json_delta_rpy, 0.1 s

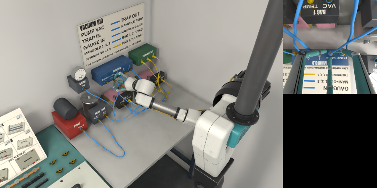R 777 -237 192, 92 -9 -38, 27 84 46, 25, tips 0 -19 199, 16 10 199, -16 10 199. Base. Camera -149 555 1101, 51 -57 -64, -74 -67 0

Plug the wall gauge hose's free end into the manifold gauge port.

{"arm": {"position": {"x": 0.7, "y": 0.7, "z": -0.1}, "grip": 0.10, "thumb": {"thumb_x": 0.0, "thumb_y": 1.0, "thumb_z": -1.0}, "index": {"index_x": -4.0, "index_y": -2.0, "index_z": -2.0}, "middle": {"middle_x": 3.0, "middle_y": -2.0, "middle_z": -1.0}}}
